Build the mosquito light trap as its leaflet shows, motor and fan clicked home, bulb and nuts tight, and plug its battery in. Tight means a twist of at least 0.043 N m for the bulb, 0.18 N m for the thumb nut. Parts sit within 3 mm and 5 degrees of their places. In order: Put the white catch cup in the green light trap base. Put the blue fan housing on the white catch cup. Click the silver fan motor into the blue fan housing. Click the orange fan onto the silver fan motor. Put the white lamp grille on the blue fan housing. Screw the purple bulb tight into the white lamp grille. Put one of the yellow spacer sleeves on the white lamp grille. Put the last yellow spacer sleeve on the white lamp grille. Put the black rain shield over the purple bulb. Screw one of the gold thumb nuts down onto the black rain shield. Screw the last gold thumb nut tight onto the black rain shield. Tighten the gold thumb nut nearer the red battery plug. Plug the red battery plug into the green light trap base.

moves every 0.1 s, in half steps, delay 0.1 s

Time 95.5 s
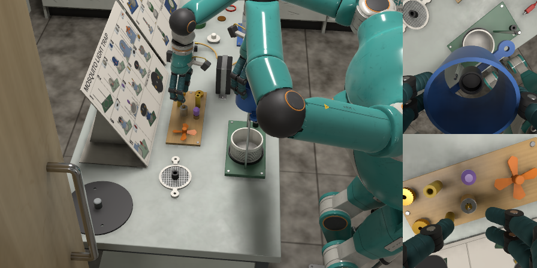C544 R486760568498600495466495406033t500474646i512524646m488524646e545695619 L532711521500600500573500569080t500552646i512455647m488454647e536671446

L498500531
L498506510500502500500
L497510500500500500500
L499508499
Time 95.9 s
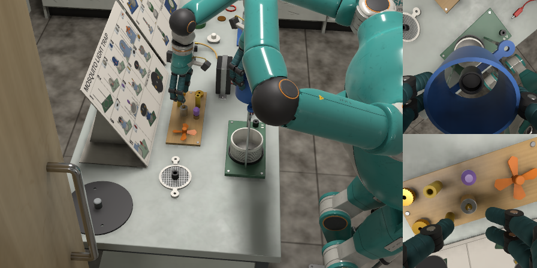C544 R486760568498600496466495406033t500474646i512524646m488524646e545695619 L531711527500600500577500564080t500552646i512455647m488454647e534671454

hold
L500500500
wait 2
L499510499
L496518498497500500500
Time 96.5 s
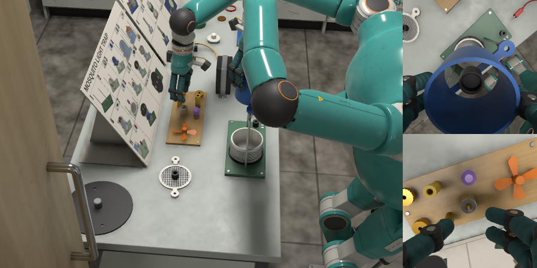C544 R486760568498600495466495406033t500474646i512524646m488524646e545695619 L531712527500600501577500564080t500552646i512455647m488454647e534671454

L496516498
L499510501
L501510501
L501510501
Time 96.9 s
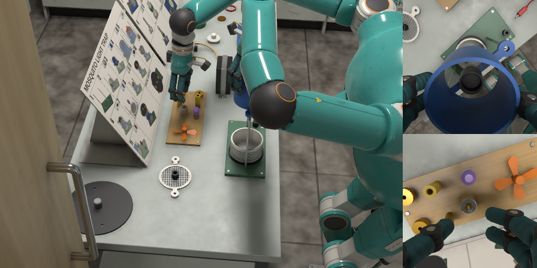C544 R486760568498600495466495406033t500474646i512524646m488524646e545695619 L530715526500600499577501564080t500552646i512455647m488454647e534673454

L500506500
hold
hold
L500514500
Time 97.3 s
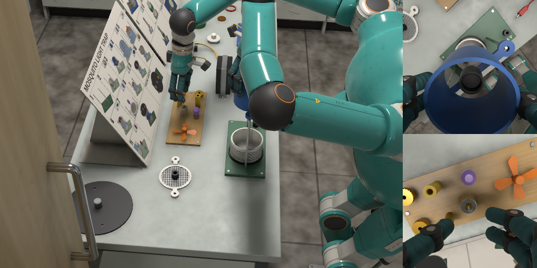C544 R486760568498600495466495406033t500474646i512524646m488524646e545695619 L531717526500600499577501564080t500552646i512455647m488454647e533673454

L497532500
L497550500
L500564500
L500574500
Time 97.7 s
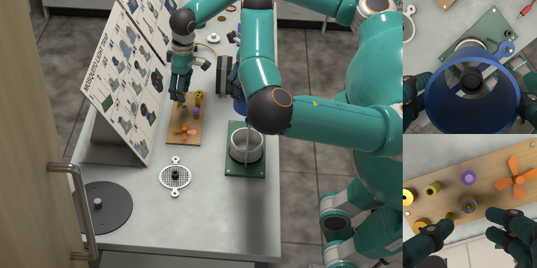C544 R487760568498600495466495406033t500474646i512524646m488524646e545695619 L530723527500600499576500564080t500552645i512455647m488454647e532677453

L497578500
L497574500
L499568501e493530498
L500556503e494524500
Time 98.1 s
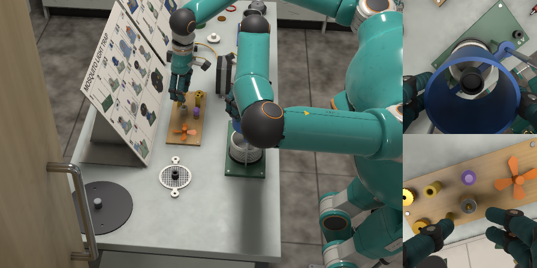C544 R487760568498600495466495406033t500474646i512524646m488524646e545695619 L530739527500600499576500564080t500552645i512455647m488454647e530685453

L503544503e496518501
L503536500
L500524500
hold
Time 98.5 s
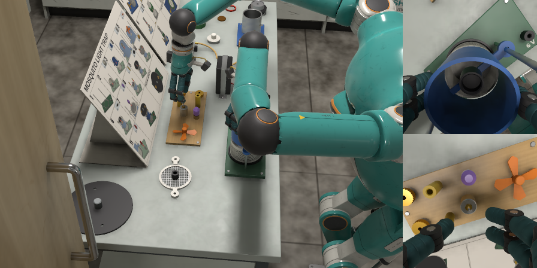C544 R486760568498600495466495406033t500474646i512524646m488524646e545695619 L530750527500600499576501565080t500552645i512455647m488454647e529690453

L500504500
hold
L500502500
L500500500
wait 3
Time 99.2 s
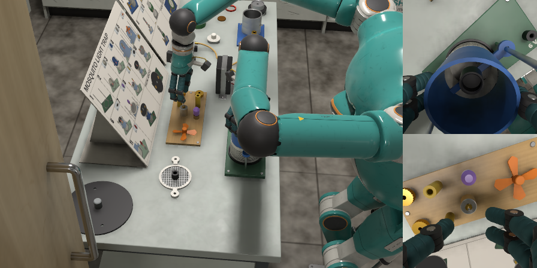C544 R486760568498600495466495406033t500474646i512524646m488524646e545695619 L531751527500600499576501564080t500552645i512455647m488454647e528690453

L500500500
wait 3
R500502500 Lt500486500i500512499m500511499
R503516503 L499500499500498500500t500494500i500506500m500505500
R505532506 Lt500501500i500499500m500499500
R504544504 L499502499t500502500i500498500m500498500
R501546501500502500500 L499496499t500502500i500497500m500497500
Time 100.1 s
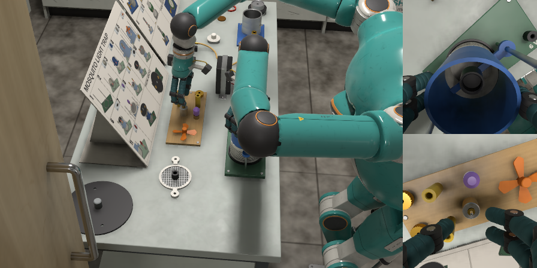C544 R487765569498600496466495406033t500474646i512524646m488524646e545697620 L530751527500600499576501565083t500554645i512454647m488453647e529690453

R500542500 L500474497t500503500i500496500m500496500
R499530501 L498448491500496500500t500508500i500490500m500491500
R500516500 L479440468500488500500i500489500m500490500
L461448444500480500500t500504500i500491500
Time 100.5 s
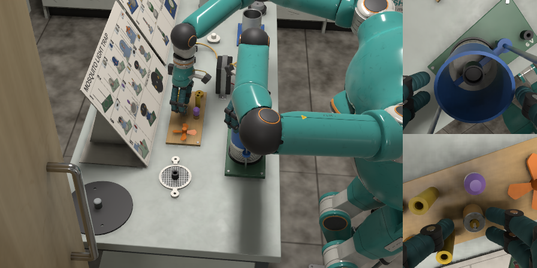C544 R487773569498600496465495406033t500474646i512524646m488524646e544702620 L530744525499600499574501567095t500559645i512448647m488447647e529688452

R500500500 L454468434501472499500t500499500
L455488435501464499500
L450502429500462500500t500499500
L445506421499462501500e526500442
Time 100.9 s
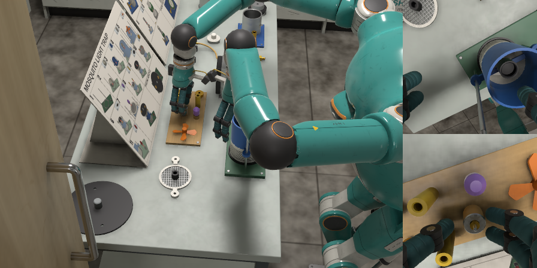C544 R487773569498600495465495406033t500474646i512524646m488524646e544702620 L520738511500600500557500582101t500560645i512442647m488442647e533685440

L442510415500466500500e530502438
L441514410500468500500e530504444
L441518408500468500500e528510451
L440514406499468501500
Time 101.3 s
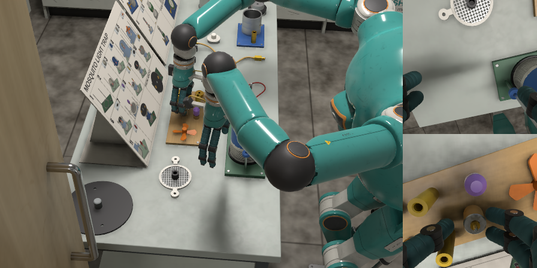C544 R487773569498600495465495406033t500474646i512524646m488524646e544702620 L508741492500600500535500594101t500560645i512441647m488442647e539686427

L442514415499470501500
L447514426500474500500
L459512443500478500500
L471508456499484501500
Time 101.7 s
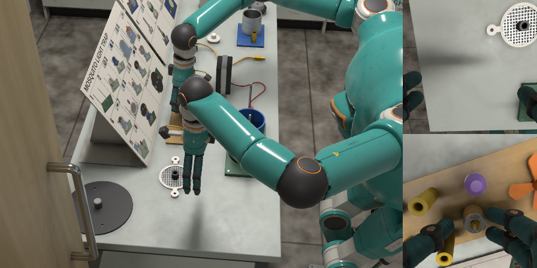C544 R487773569498600495465495406033t500474646i512524646m488524646e544702620 L496744475501600501514499599101t500560645i512441647m488442647e544688419

L487504477499492501500
L496500493
hold
hold
R500500497t500504500i500497500m500497500 Lt500495500i500503500m500503500
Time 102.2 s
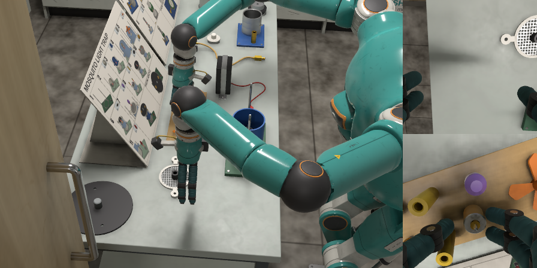C544 R487773569498600495465495406033t500474646i512524646m488524646e544702620 L493744471500600500509500600101t500560645i512441647m488442647e545689417

R502500493t500512500i500489500m500489500 L500502500500498500500t500488500i500511500m500511500
Rt500512500 Lt500488500m500511500
Rt500505500i500489500m500489500 Lt500491500i500511500m500511500
Ri500501500m500499500 Lt500495500i500511500m500511500
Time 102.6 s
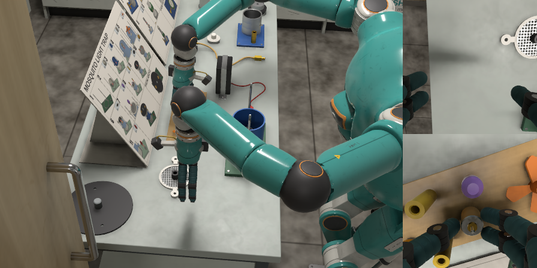C544 R487773568498600496465495406018t500483646i512518647m488517646e544702619 L493745471500600500508500600084t500551645i512449647m488450647e545689417

R499498501t500505498i500498499m500499499 Lt500497500i500511500m500512500
R500484500t500510496i500497498m500498498 Lt500495500i500512500m500512500
R501464499500498500500t500511496i500493498m500495498 Lt500493500i500512500m500512500
R504446496500490500500m500494498e504468502 Lt500492500i500512500m500512500
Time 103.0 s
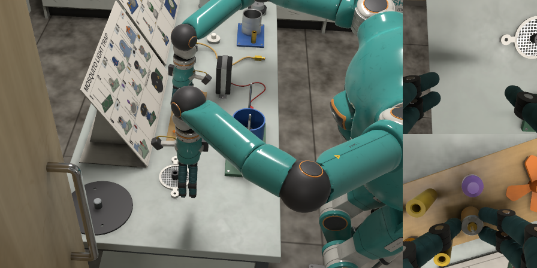C544 R487771568498600496465495406016t500484646i512517647m488517647e544701619 L493745471500600500508500600067t500546645i512461647m488462647e545689417

R513434491499484499500i500492497m500493498e504462502 Lt500489500i500512500m500512500
R528426477499480499500t500508497e507462505 Lt500488500i500506500m500506500
R543426467500476500500e508458503 Lt500488500i500506500m500505500
R545436460500472500500e506464497 Lt500498500i500502500
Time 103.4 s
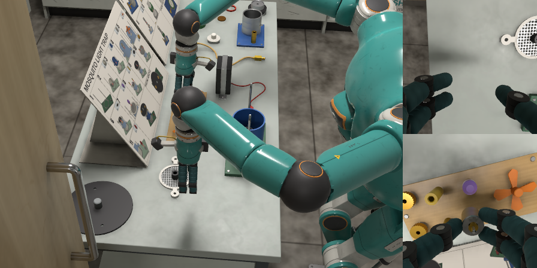C544 R489760567499600495473495404015t500485645i512517647m488516646e545694620 L493745471500600500508500600045t500536646i512473647m488474647e545689417

R542452460500468500500 Lt500497499i500506499m500505499
R545464454500464497500 L500502500t500496500i500501500m500501500
R548460449499462499500 Lt500497499i500502499m500502499
R560458438500462500500 Lt500494499i500503499m500503499
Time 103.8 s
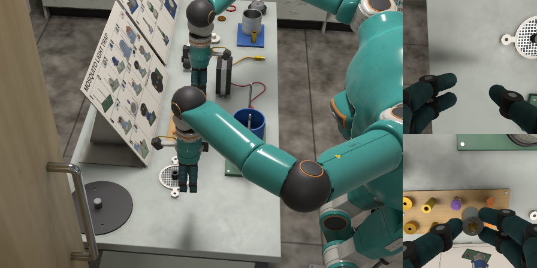C544 R500747557500600495499495400015t500484645i512517646m488516646e546688619 L493745471500600500508500600032t500528645i512479647m488479646e545689417

R573460429500464500500 Lt500500501i500499500m500499500
R573466432500464500500 Lt500497500i500501500m500501500
R566474438499464499500e493478468 Lt500499501i500498501m500498501
R552484448499464499500
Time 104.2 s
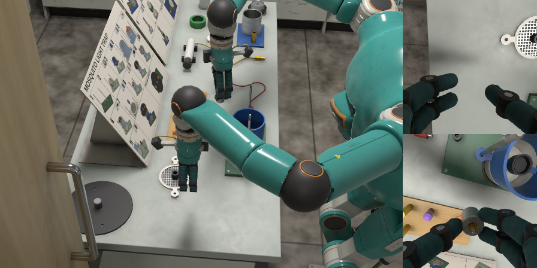C544 R515738543501600495526495404015t500485645i512517646m488516646e545684614 L493744471500600500508500600029t500525645i512479646m488479646e545689417

R546496453499462499500
R551510452499464499500 Li500499500m500499500
R555526451499468499500
R539544465500474500500
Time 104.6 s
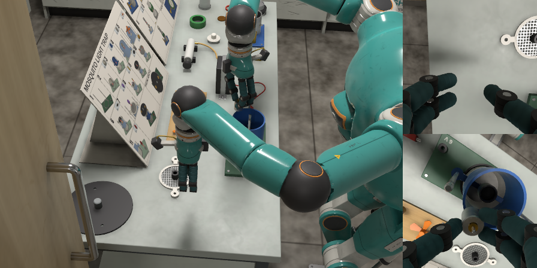C544 R526737532503600495551494414015t500485645i512517646m488516646e543682607 L493744471500600500508500600028t500524646i512478647m488478647e545689417

R518552484500480500500
R504540496499488499500
R501520499
R501508501
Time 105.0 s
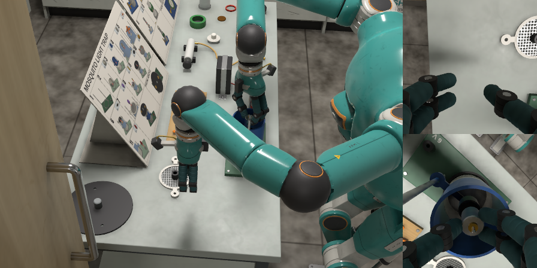C544 R531746527504600495564494423015t500485645i512517646m488516646e540688604 L493745471500600500508500600029t500524646i512478647m488478647e545689417

R501506501
hold
hold
hold
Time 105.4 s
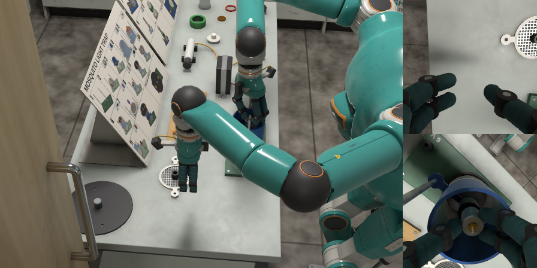C544 R531748527504600495564493423015t500485645i512517646m488516646e540689604 L493744471500600500508500600029t500524646i512478647m488478647e545689417

R496502501501500499500
R494504503500500497500
R496504501500500497500
R497502500
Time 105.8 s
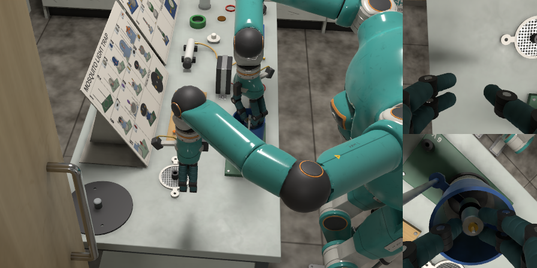C544 R531748528506600495564493423015t500485645i512517646m488516646e540689604 L493744471500600500508500600029t500524646i512478647m488478647e545689417

R499502499
hold
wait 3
R500498497
Re500492494
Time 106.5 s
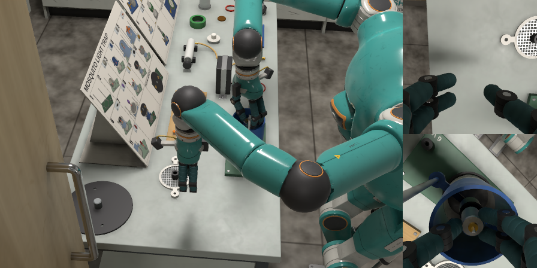C544 R530749527506600495564493423015t500485645i512517646m488516646e540690604 L493744471500600500508500600029t500524646i512478647m488478647e545689417

R501500499
hold
R500502500
hold
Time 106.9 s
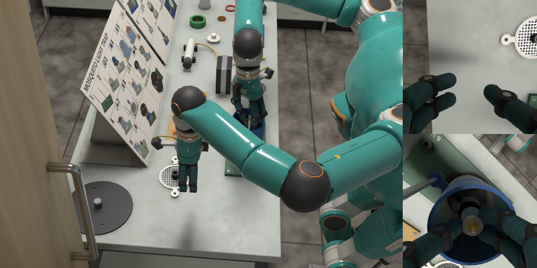C544 R531749527506600495564493423015t500485645i512517646m488516646e540689603 L493744471500600500508500600029t500524646i512478647m488478647e545689417

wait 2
Rt500504499i500496499m500497499
Rt500499500i500499500m500499500
Rt500499500i500502500m500502500
Rt500498500i500503500m500503500
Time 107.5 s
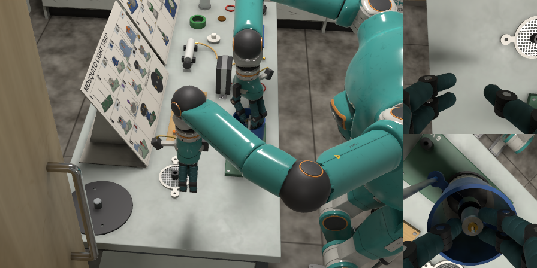C544 R531749527506600495564493423016t500483646i512517647m488516646e540689603 L493744471500600500508500600029t500524646i512478647m488478647e545689417

Rm500503500
hold
Rt500498500i500499500
Ri500499500
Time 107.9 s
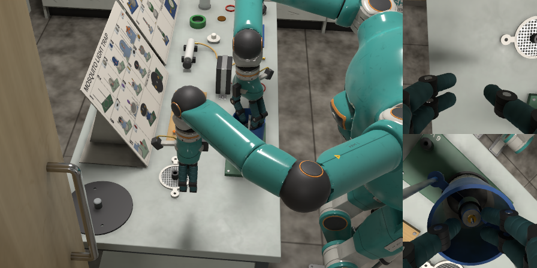C544 R531749527506600495564493423021t500482646i512520647m488519647e540689603 L493744471500600500508500600029t500524646i512478647m488478647e545689417

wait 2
R500500500505500506500t500506500i500495500m500495500
R501500499511500512500
R501502499508500509500i500495500m500495500
R500504500t500504500i500495500m500495500
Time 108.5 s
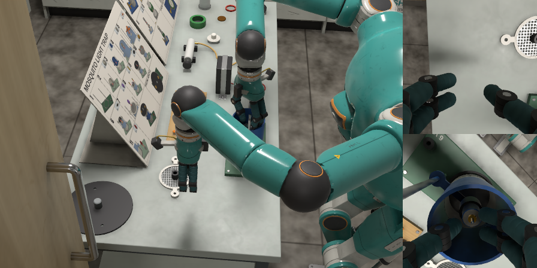C544 R531749527502600499564498423015t500484646i512516647m488516647e540687602 L493744471500600500508500600029t500524646i512478647m488478647e545689417

R500506500t500503499i500498499m500499499
R501506499t500506498i500496499m500496499
R501506499t500502500i500499500m500499500
R500506500t500504499i500497500m500497500
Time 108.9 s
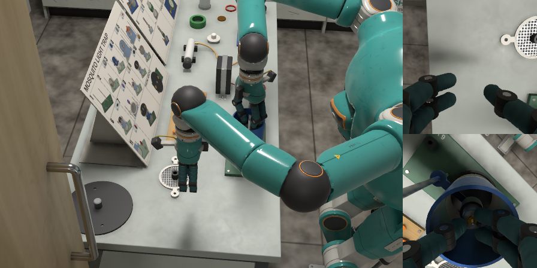C544 R531750527500600500564500423007t500489645i512512646m488513646e540687601 L493744471500600500508500600029t500524646i512478647m488478647e545689417

R499506501t500505498i500495499m500495499
R499508501t500498501i500500501m500499501
Rt500496501
hold
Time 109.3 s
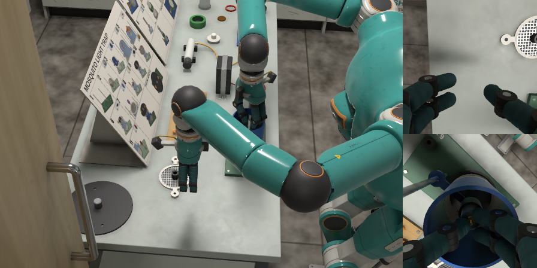C544 R531750527500600500564500423003t500490645i512509646m488510646e540688601 L493744471500600500508500600029t500524646i512478647m488478647e545689417

Ri500502502
Ri500503502m500501501
R498502504t500497500i500507502m500505501
R498480504501502501500i500508502m500506501
R494456505501504501500i500508501m500506500
R470444514500510500500i500502500m500502500
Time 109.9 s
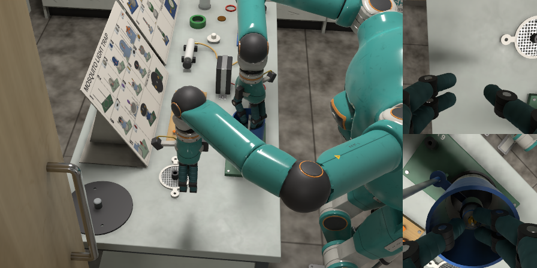C544 R531749527500600500564500423010t500486646i512513647m488513647e540687601 L493745471500600500508500600029t500524646i512478647m488478647e545689417

R442452528500520500500i500499499m500499499e511474515
R420478540500528500500
R411506545500532500500
R406532545500532500500
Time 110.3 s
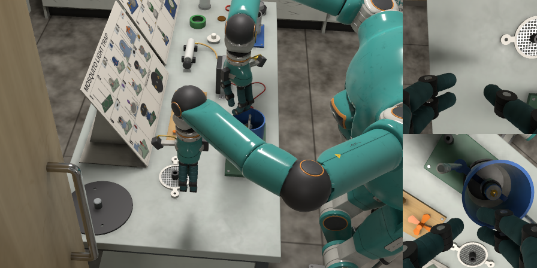C544 R520739532500600500553500415013t500485646i512515647m488515647e542682604 L493744471500600500508500600029t500524646i512478647m488478647e545689417

R404538543501530501500i500499500
R410546543501530501500
R418550541499530501500e492526494
R432560535499524501500
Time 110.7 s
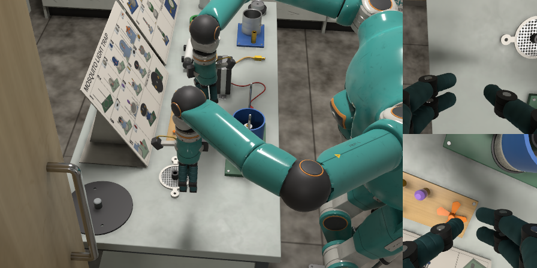C544 R500747542501600500532500405012t500485646i512514647m488514646e540689604 L493744471500600500508500600029t500524646i512478647m488478647e545689417

R445566528500518503500
R469562517501512501500
R488554508501506501500
R499532501
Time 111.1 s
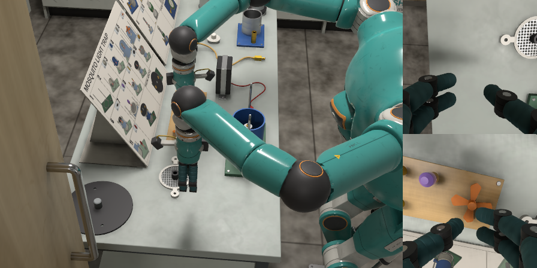C544 R488761548501600500518500402012t500485646i512514647m488514646e539697603 L493744471500600500508500600029t500524646i512478647m488478647e545689417

hold
R500500500
hold
R499502499t500496500i500504500m500504500
R500510497t500495500i500505500m500505500
